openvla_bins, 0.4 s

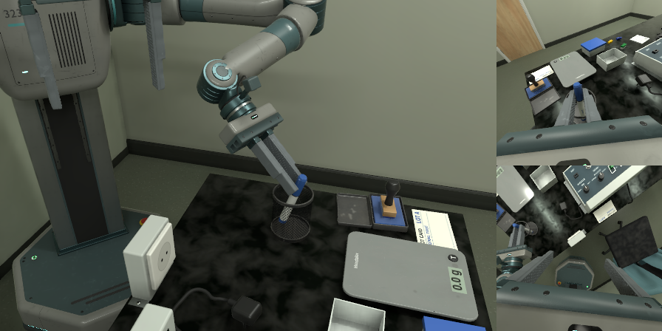R -191 -106 569, -1 84 54, -87 26 -42, 128. L 91 37 812, 60 80 -10, -65 41 -65, 19. Camera 584, 1 -85 -53

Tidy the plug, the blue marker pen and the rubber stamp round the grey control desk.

128 128 128 128 128 128 255 129 130 129 128 128 128 26
